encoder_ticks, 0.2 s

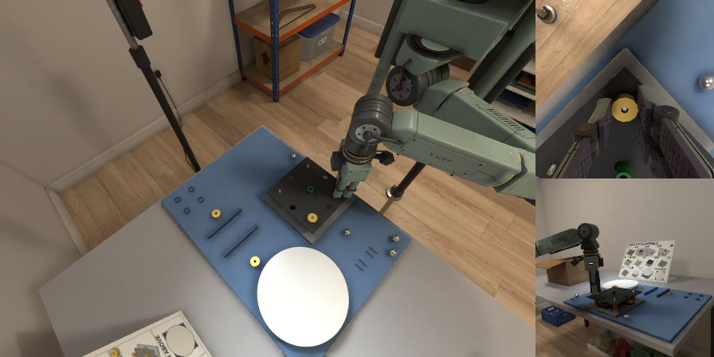R joints -73 93 71 136 74 101 160, 544 29 88, 0 0 -100, 71 71 0, 23. Torso joints 556. Base. Camera 894 138 666, -34 -40 -85, -71 70 -4
1220,3106,2852,3590,2890,3198,3868,23,556,0,0,2048

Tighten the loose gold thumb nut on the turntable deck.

1217,3113,2857,3591,2888,3190,3808,38,555,0,0,2048
